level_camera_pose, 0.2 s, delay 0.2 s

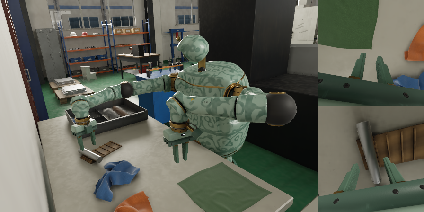R -385 494 917, 0 100 0, 63 0 77, 54. L 52 440 674, 0 100 0, -92 0 -39, 24. Base. Camera 570, -2 32 95, 100 7 0
R404624479500600500563500577054 L513610418500600500408500461024 B500500500

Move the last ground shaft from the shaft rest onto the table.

R404632479500600500563500577054 L513610419
